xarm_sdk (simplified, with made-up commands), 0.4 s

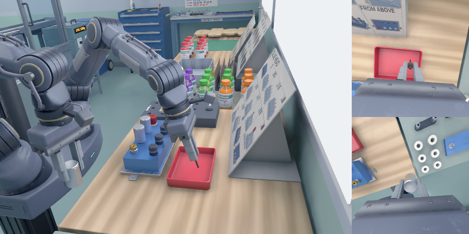R 362 -293 121, -1 0 -100, -26 -97 0, 33. L 590 -93 49, 26 1 -97, 1 -100 0, 15. Base. Camera 720 -724 475, -23 87 -44, 97 23 -7
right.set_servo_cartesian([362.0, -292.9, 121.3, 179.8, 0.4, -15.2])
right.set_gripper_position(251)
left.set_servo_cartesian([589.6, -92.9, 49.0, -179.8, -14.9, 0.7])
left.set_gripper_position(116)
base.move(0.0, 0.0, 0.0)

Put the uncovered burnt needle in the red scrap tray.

right.set_servo_cartesian([362.2, -292.8, 121.4, 179.8, 0.4, -15.2])
right.set_gripper_position(3)
left.set_servo_cartesian([588.0, -93.8, 23.0, -180.0, -15.2, 0.2])
left.set_gripper_position(99)
base.move(0.0, -0.2, 0.0)
